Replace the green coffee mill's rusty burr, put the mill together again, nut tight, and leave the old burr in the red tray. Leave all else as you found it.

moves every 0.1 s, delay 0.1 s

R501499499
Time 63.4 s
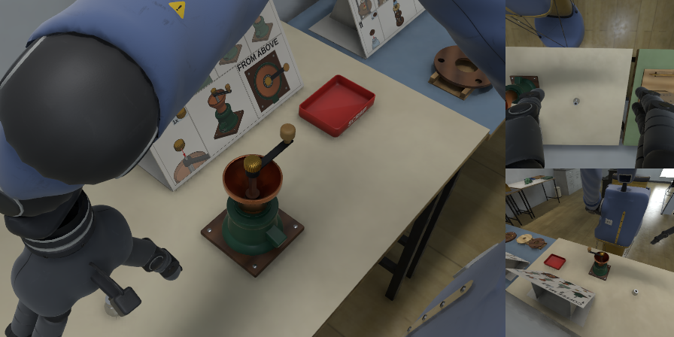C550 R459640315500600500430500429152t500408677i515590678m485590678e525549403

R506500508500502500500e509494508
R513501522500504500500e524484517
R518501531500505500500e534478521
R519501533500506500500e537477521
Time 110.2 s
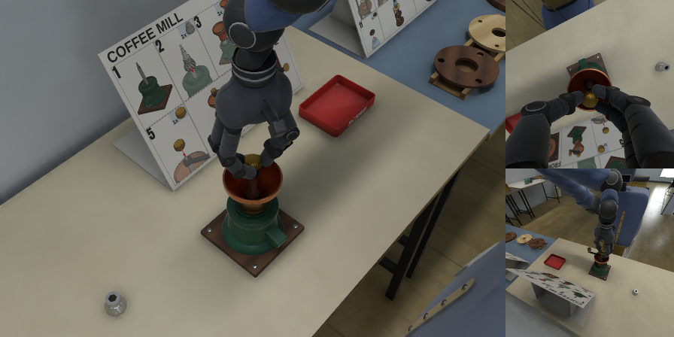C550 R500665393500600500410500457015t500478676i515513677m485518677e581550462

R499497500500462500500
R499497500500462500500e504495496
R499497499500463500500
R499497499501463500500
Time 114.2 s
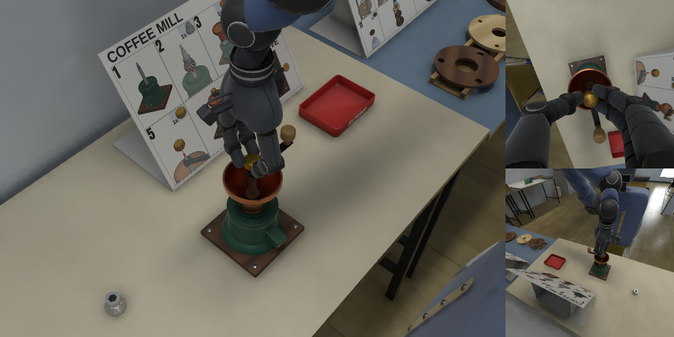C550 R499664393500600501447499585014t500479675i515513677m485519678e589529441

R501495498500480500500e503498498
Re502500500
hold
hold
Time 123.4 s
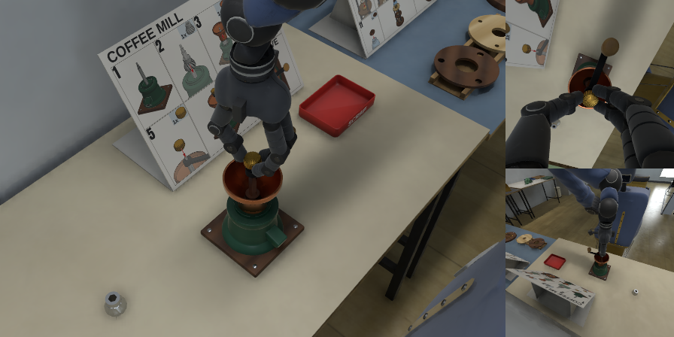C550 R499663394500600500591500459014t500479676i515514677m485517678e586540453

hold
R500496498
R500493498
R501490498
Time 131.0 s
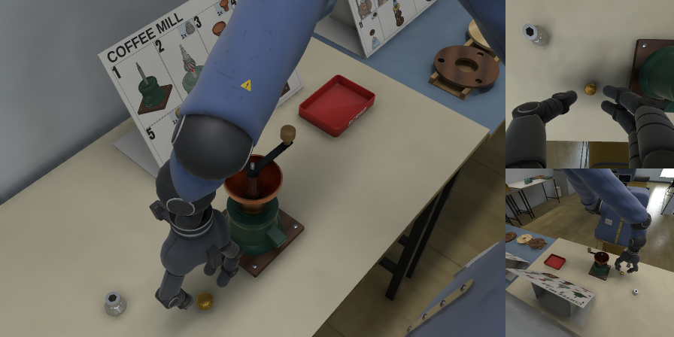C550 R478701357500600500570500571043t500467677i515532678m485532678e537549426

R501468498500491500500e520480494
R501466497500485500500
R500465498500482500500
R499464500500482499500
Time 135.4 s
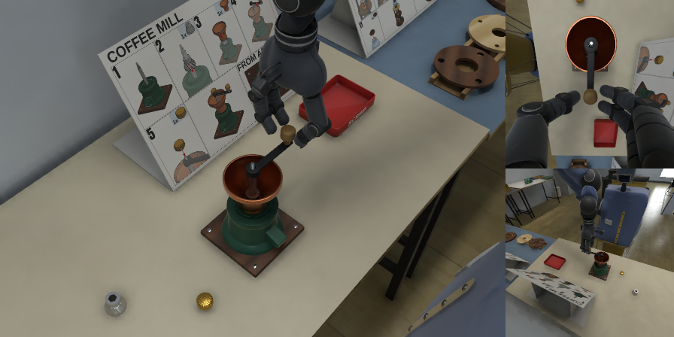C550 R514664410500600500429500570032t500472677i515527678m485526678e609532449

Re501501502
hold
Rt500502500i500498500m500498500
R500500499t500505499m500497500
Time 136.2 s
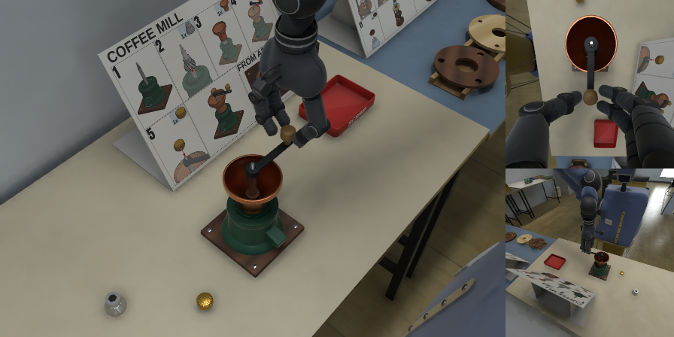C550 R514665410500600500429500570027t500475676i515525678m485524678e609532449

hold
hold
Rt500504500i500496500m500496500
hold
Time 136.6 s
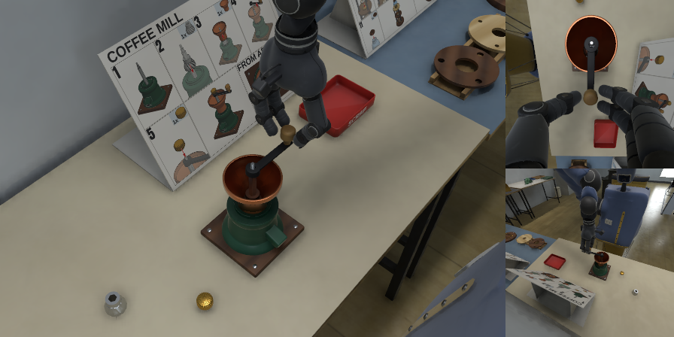C550 R514665410500600500429500570028t500474676i515524678m485525678e609532449

Rt500504500i500496500m500496500
Rt500504500i500496500m500496500
Rt500504500i500496500m500496500
Rt500504500i500496500m500496500
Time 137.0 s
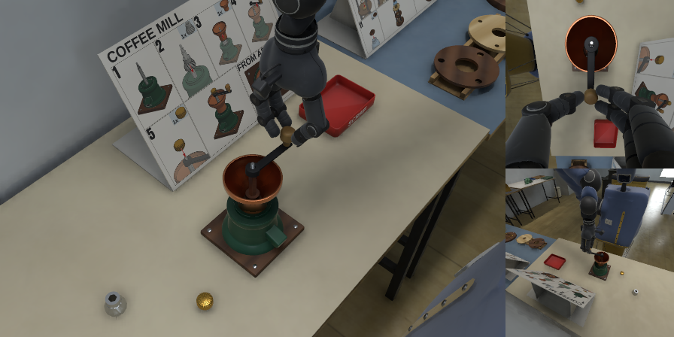C550 R514665410500600500429500570017t500479676i515519678m485520678e609532449

Rt500499500i500496500m500501500
Ri500496500m500501500
Rt500502499i500501500m500499499
Rt500511496i500496498m500492497
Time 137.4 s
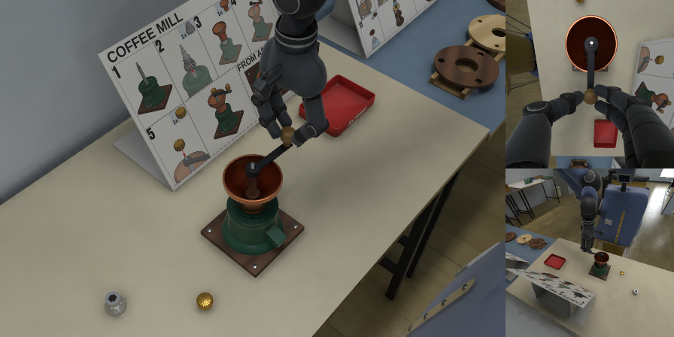C550 R514665410500600500429500570017t500479677i515515678m485520678e609532449

Rt500516494i500492496m500488496
Rt500516494i500489496m500487496
Rt500516494i500488496m500486496
Rm500486495
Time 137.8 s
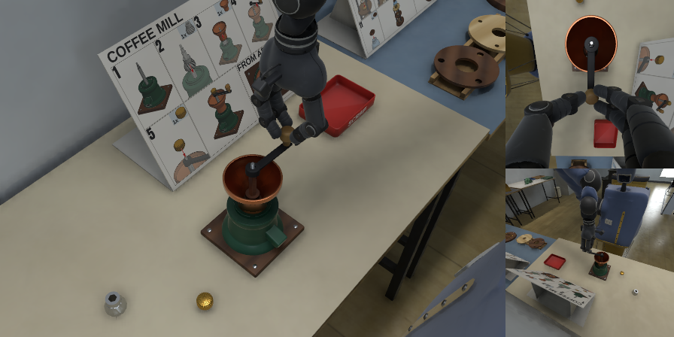C550 R514665410500600500429500570012t500483676i515515677m485518678e609532449

Rt500516493i500488495
Rt500517493m500485494
hold
Rt500518492i500488495
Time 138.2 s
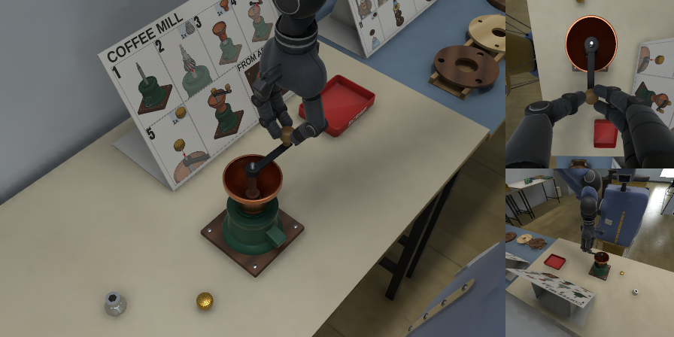C550 R514665410500600500429500570011t500483676i515515677m485518678e609532449

R500498498i500487495m500484494
R500497498t500519492
R500496498
Rt500519491i500486494m500483493
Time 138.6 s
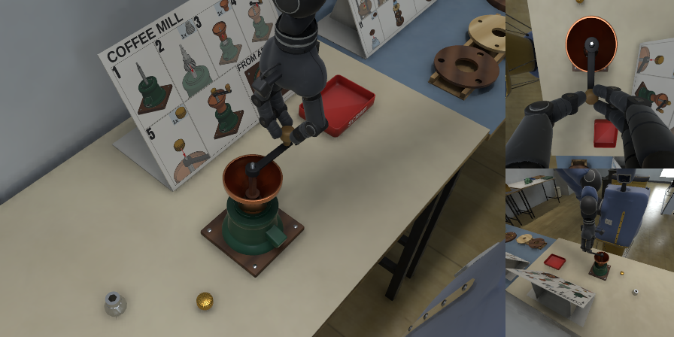C550 R514664410500600500429500570011t500483676i515514677m485518678e609532449

R500497499t500520491
R500497499m500482493
Ri500485494
Rt500521490m500481492
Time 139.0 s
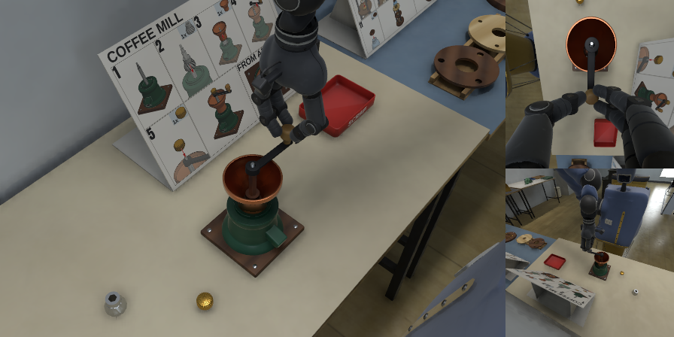C550 R514663410500600500429500570011t500483676i515514677m485518678e610532449

hold
hold
R500497498
R501495499
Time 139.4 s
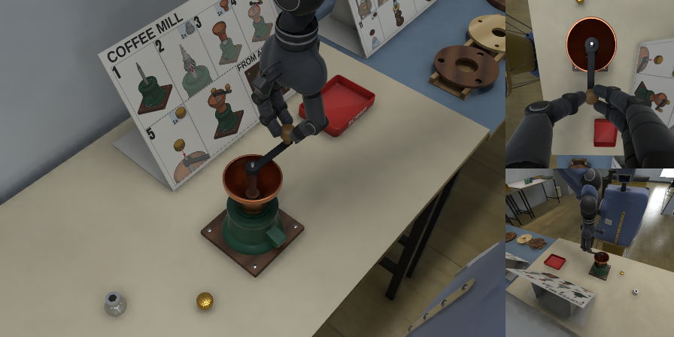C550 R514663410500600500429500570011t500483676i515514677m485518678e610531449

R501494499
R501494498
R500494498
R499494498
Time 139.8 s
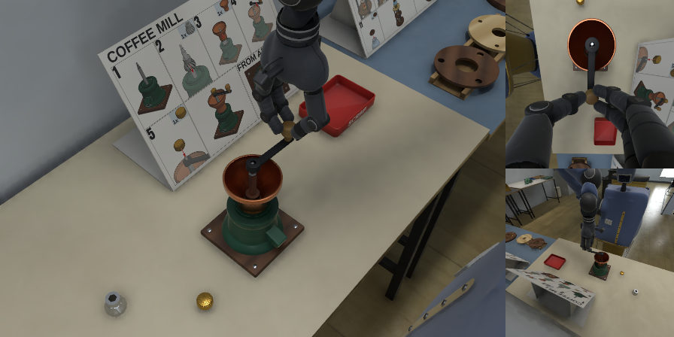C550 R515661410500600500429500570011t500483676i515514677m485518678e611531449

R500494498
R501494498
R500494498
R499494498
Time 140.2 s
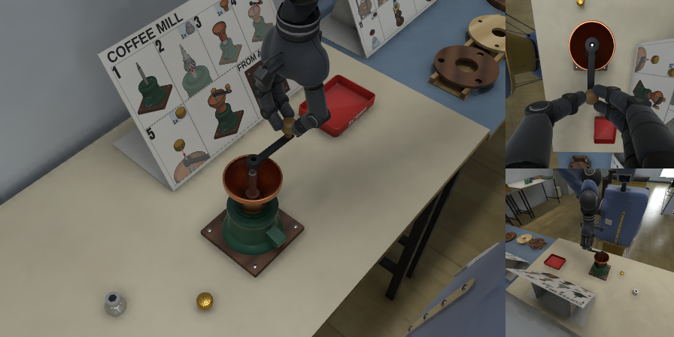C550 R515659410500600500429500570011t500483676i515514677m485518678e612530448

R499494499
R500495499e502505507
hold
R500498499
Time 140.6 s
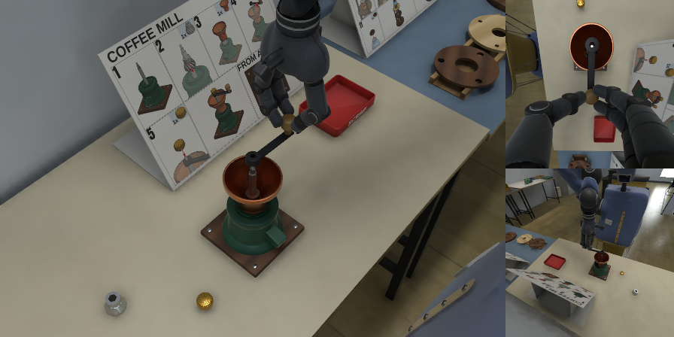C550 R514657410500600500429500570011t500483676i515514677m485518678e613531448

hold
hold
R502499502
R505498507
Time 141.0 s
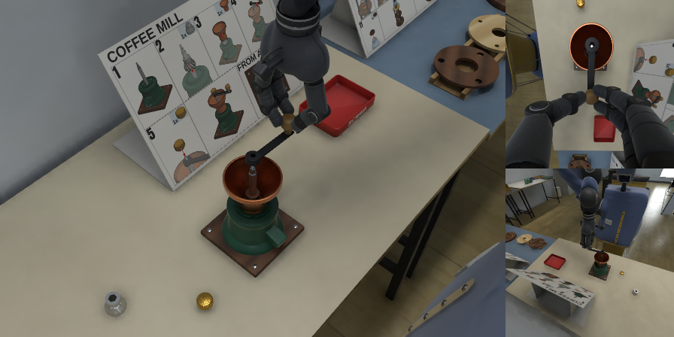C550 R514657410500600500429500570011t500483676i515514677m485518678e613531449

R507498511500503500500
R507498513500506500500
R507497514500508500500e512512516
R508496516500509500500e512518523
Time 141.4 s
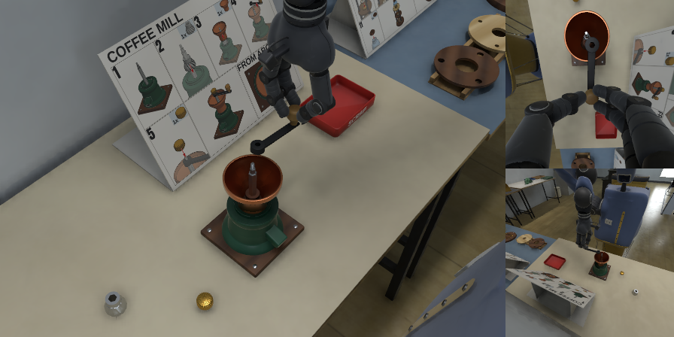C550 R517657416500600500433500574011t500483676i515514677m485518678e617532451

R510497519500511500500e514515519
R510497520501512500500
R511497521501512500500
R512497524501513500500e518517517
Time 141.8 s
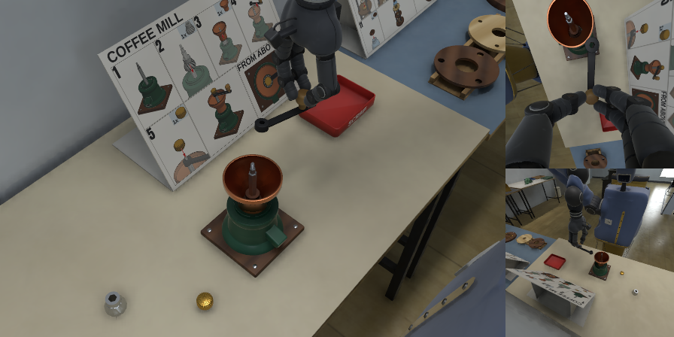C550 R522656425500600500447500585011t500483676i515514677m485518678e623538458

R514499527500514500500e518524523
R515504527500515499500e518521519
R514514524501516499500
R511523518501514500500
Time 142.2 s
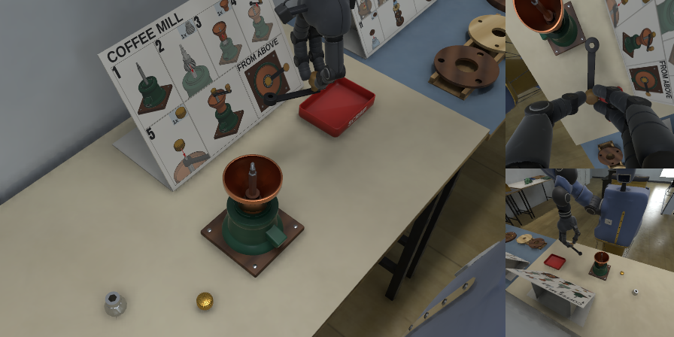C550 R528657437500600499467501594011t500483676i515514677m485518678e632546466

R507532511501508500500
R503536504e493517515
R500536500e489514513
R499534498e488515513
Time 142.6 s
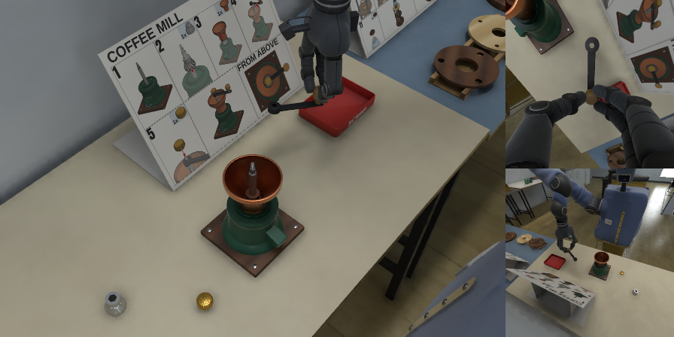C550 R530672442500600500476500597011t500483676i515514677m485518678e632554473

R500531499e489516512
R500529499
R501527498
R502525498
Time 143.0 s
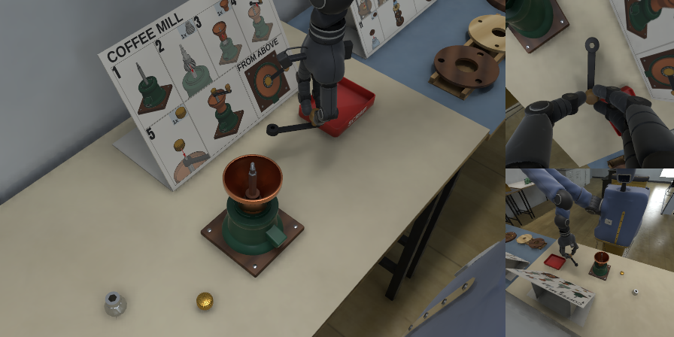C550 R530687442500600500476500597010t500483676i515514677m485518678e626560478

R501523498
R500521498e493520513
R499518498e494526516
R499516499e495523514
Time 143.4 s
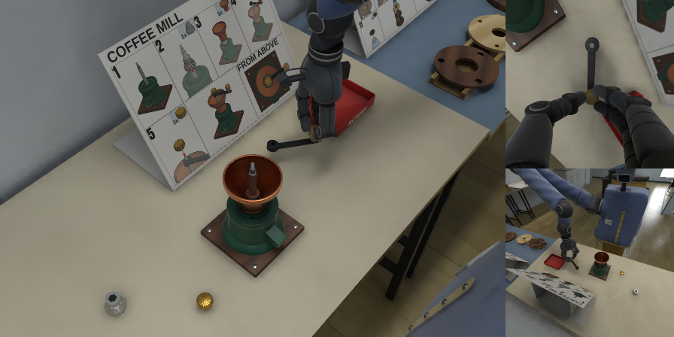C550 R530697442500600500476500597010t500483676i515514677m485518678e622567483

R499514499
R499513498
R500511498
R500508499
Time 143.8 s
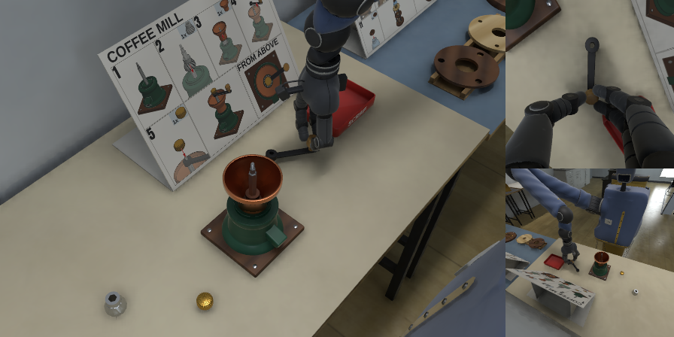C550 R530704442500600500476500597010t500483676i515514677m485518678e619573487

hold
R500500499
hold
hold
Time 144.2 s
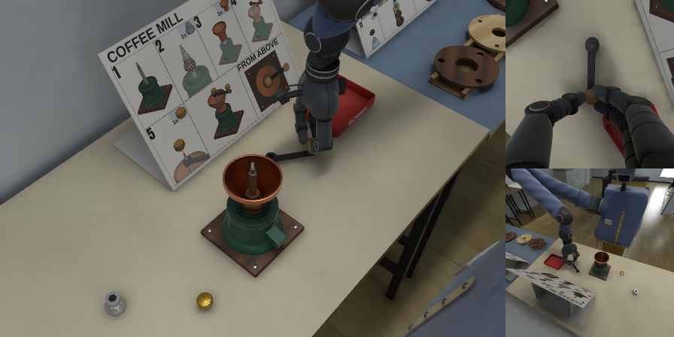C550 R530706442500600500476500597010t500483676i515514677m485518678e618575488

R500500498
R500501499m500480492
R500502499
R500502498
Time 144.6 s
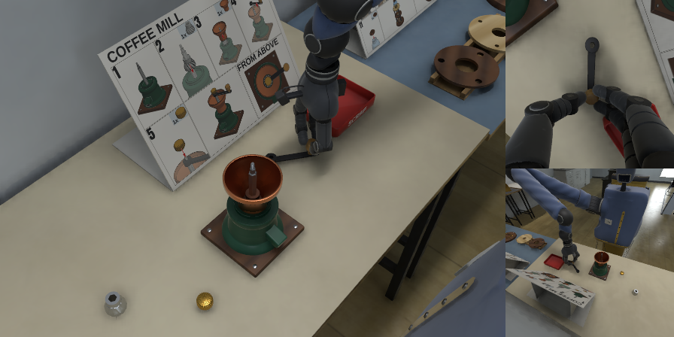C550 R530707442500600500476500597010t500483676i515514677m485518678e618575488

R501503498
R501504499
hold
hold
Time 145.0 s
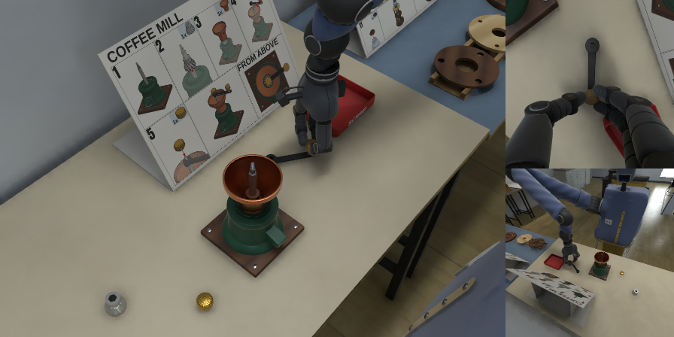C550 R530707442500600500476500597010t500483676i515514677m485517677e617576488

R501501499t500511496i500493497m500490497
R500499498t500501500i500499500m500499500
R500499498t500499500i500501500m500501500
Rt500498500i500503500m500503500
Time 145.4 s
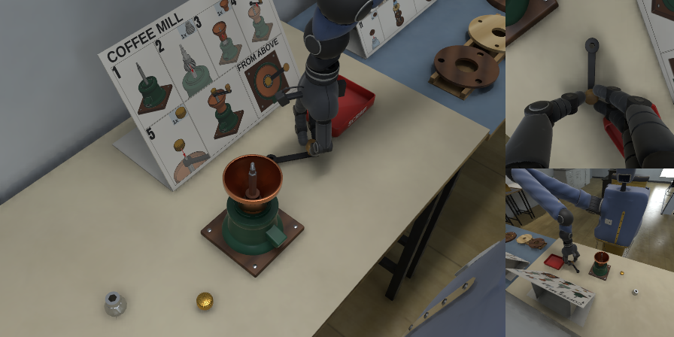C550 R530707442500600500476500597013t500481677i515515677m485518678e617576488

Rt500497500i500504500m500504500
Rt500492500i500510500m500508500
Rt500488500i500516500m500512500
Rt500491500i500512500m500508500
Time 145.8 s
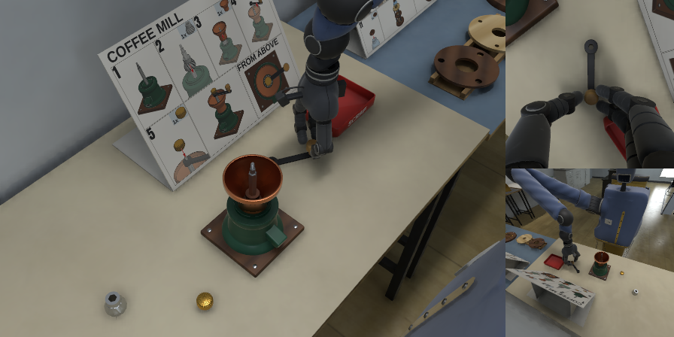C550 R530707442500600500476500597025t500475677i515522677m485525678e617576488

Ri500506501
hold
R500498499t500495500i500504500m500504500
R500494499t500487500i500512500m500513500
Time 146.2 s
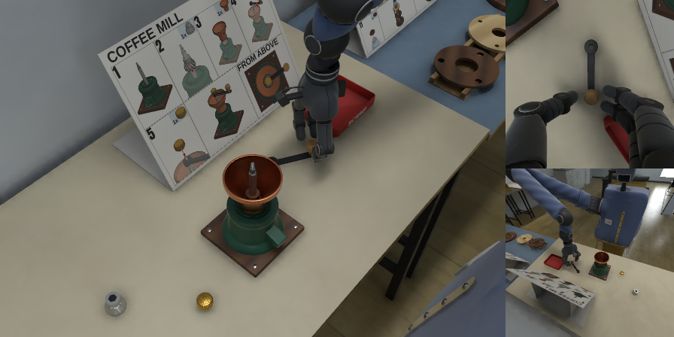C550 R530707442500600500476500597040t500468677i515531678m485531678e617576488

R500488499t500480500i500520500m500520500
R499484498t500475500i500525500m500525500
R499481498t500474500i500527500m500527500e507490494
R499478499t500479500i500524500m500523500
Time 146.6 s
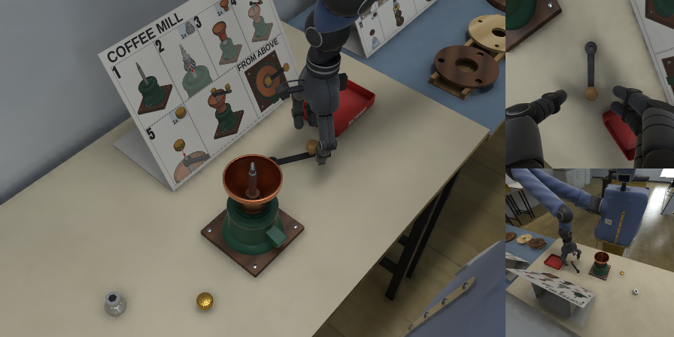C550 R530702442500600500476500597087t500444677i515554678m485554678e619574487

R500475498t500485500
R500472499
R501469499500501499500
R501468499500505499500m500501500e513486490
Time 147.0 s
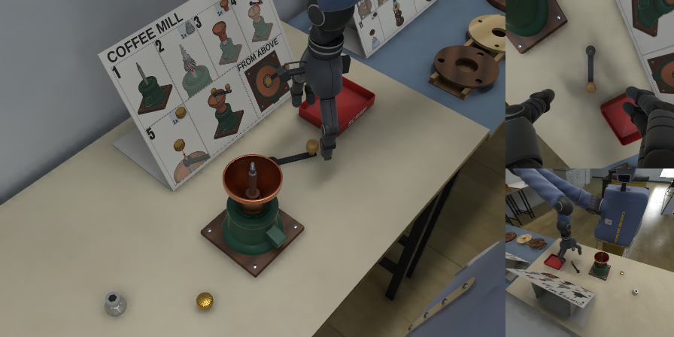C550 R530691442500600500476500597124t500426677i515573679m485572678e623568484

R500468499500510500500e513486490
R500467499500515500500e513488491
R500467499500517499500
R499468497500518499500
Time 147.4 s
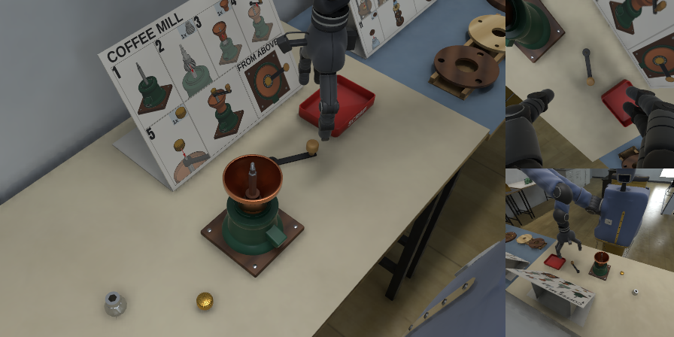C550 R530678442499600500490500600125t500425677i515573678m485573678e629562479

R497467494500518500500
R495469491500518500500e502487490
R493471488500518499500e497485489
R490476483500517499500e492488491
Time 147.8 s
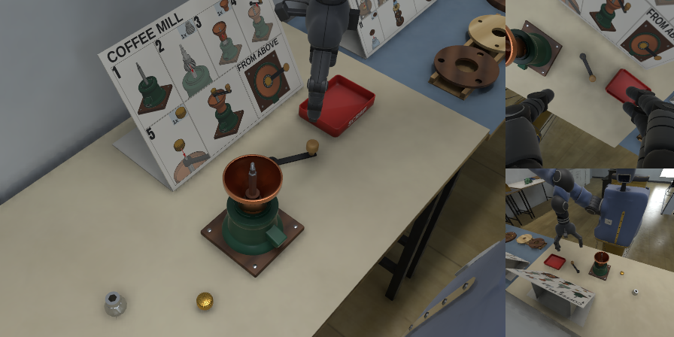C550 R529663439500600500522500598125t500425677i515573678m485573678e631556475

R487480480500517500500e488490492
R486485476500518500500e484491493
R485489474500518500500e481492494
R483494473500517500500e478494495
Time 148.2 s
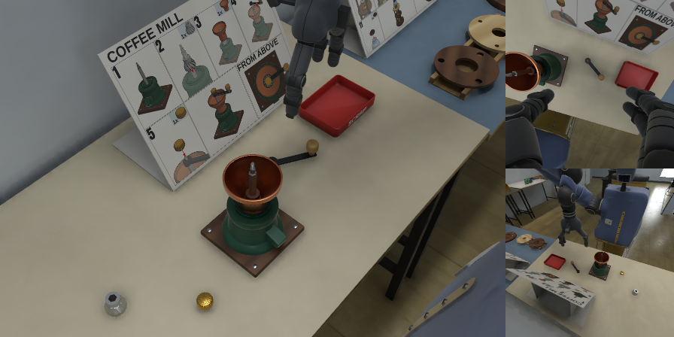C550 R524656432500600500544500590125t500425677i515573678m485573678e626550470

R483497473500517500500e477496496
R483498473499518500500e477498496
R483498473499518500500e477498496
R483499473500517501500e476498495
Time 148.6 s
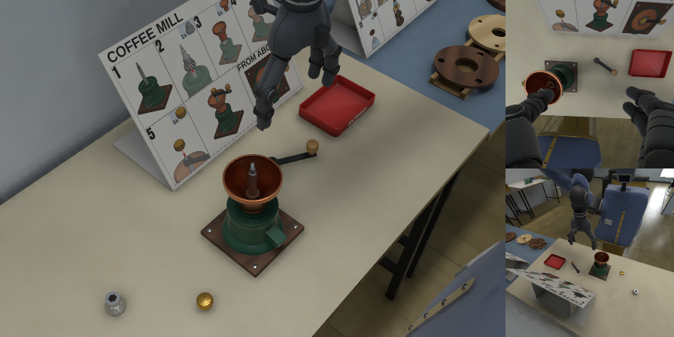C550 R515654419500600500570500572125t500425677i515573678m485573678e614547467

R482499472500517501500e475499495
R482499471499518500500e474499495
R482499471499518500500e474499494
R484499473500517501500
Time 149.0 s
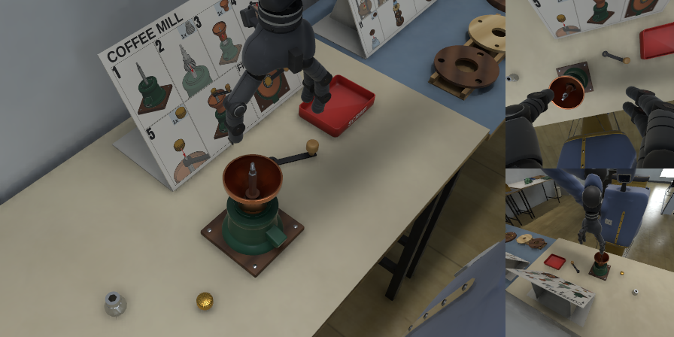C550 R507654407500600500587500550125t500425677i515573678m485573678e602545463

R485499475500516501500
R487501477500513500500
R488504480499510500500
R492509486
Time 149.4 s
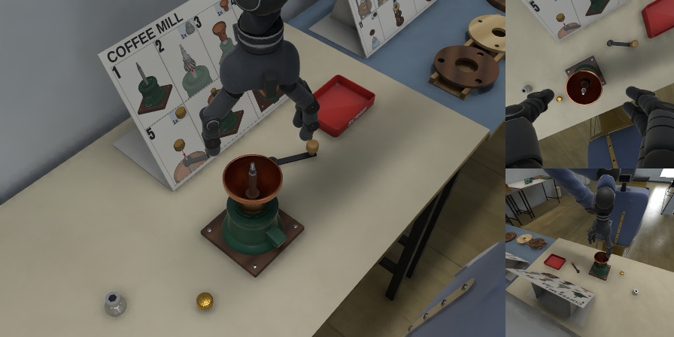C550 R502655398500600501595500531125t500425677i515573678m485573678e591544459

R496513492e490506502
R499513496
R500510497
R500506498
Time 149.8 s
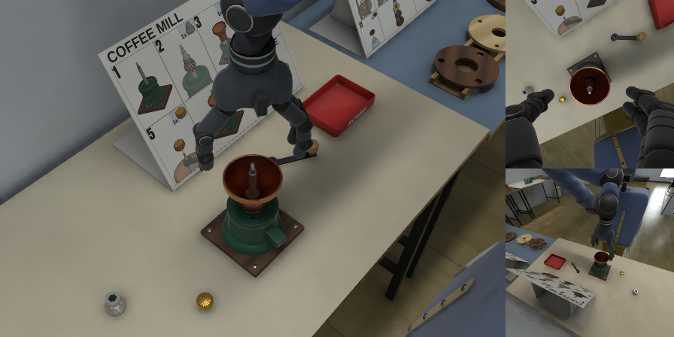C550 R499660394500600500596500527125t500425677i515573678m485573678e585546459

hold
R500499499
hold
R500500499t500505500i500497500m500496500
